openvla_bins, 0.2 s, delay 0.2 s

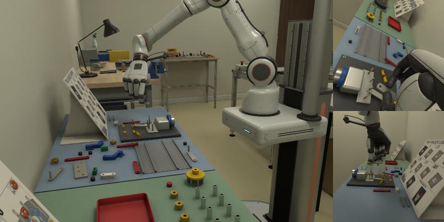R -107 -34 1301, 2 96 27, -13 27 -95, 1, tips 25 50 155, 26 81 157, 9 64 89, -15 61 80, -31 59 72. Base. Camera 1264, -2 -96 -28

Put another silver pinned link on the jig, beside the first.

128 136 130 128 128 128 1 128 128 128 128 128 128 128 128 128 128 128 128 128 128 128 128 128 128
